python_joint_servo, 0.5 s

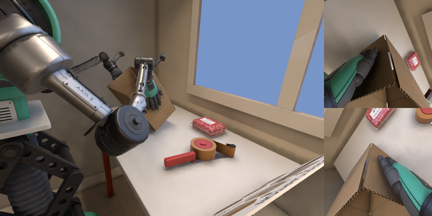R joints 35 27 -39 111 45 -76 135, 493 22 235, 21 92 -33, 40 -39 -83, 31, tips 56 104 74, 27 144 96, 4 155 100, -18 145 95, -40 123 85. L joints 20 40 -10 109 67 -80 106, 496 165 236, 14 -93 -33, -42 -36 83, 30, tips 55 -104 74, 27 -144 97, 4 -154 101, -18 -145 97, -40 -123 85. Torso joints 348. Base. Camera 39 -647 435, 61 72 -34, 77 -64 1
right.servo_j([0.604, 0.464, -0.684, 1.933, 0.793, -1.321, 2.353])
right.gripper.move(0.031)
right.move_thumb(0.056, 0.104, 0.074)
right.move_index(0.027, 0.144, 0.096)
right.move_middle(0.004, 0.155, 0.100)
right.move_ring(-0.018, 0.145, 0.095)
right.move_little(-0.040, 0.123, 0.085)
left.servo_j([0.348, 0.692, -0.183, 1.897, 1.169, -1.402, 1.851])
left.gripper.move(0.030)
left.move_thumb(0.055, -0.104, 0.074)
left.move_index(0.027, -0.144, 0.097)
left.move_middle(0.004, -0.154, 0.101)
left.move_ring(-0.018, -0.145, 0.097)
left.move_little(-0.040, -0.123, 0.085)
torso.move(0.348)
base.move(0.000, 0.000, 0.000)

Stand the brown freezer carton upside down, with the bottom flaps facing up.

right.servo_j([0.798, 0.375, -0.657, 1.515, 1.205, -1.591, 2.290])
right.gripper.move(0.015)
right.move_index(0.027, 0.140, 0.100)
right.move_middle(0.004, 0.148, 0.108)
right.move_ring(-0.018, 0.143, 0.099)
left.servo_j([0.675, 0.543, -0.386, 1.520, 1.268, -1.747, 2.062])
left.gripper.move(0.015)
left.move_thumb(0.056, -0.104, 0.074)
left.move_index(0.026, -0.142, 0.098)
left.move_middle(0.004, -0.149, 0.107)
left.move_ring(-0.017, -0.140, 0.102)
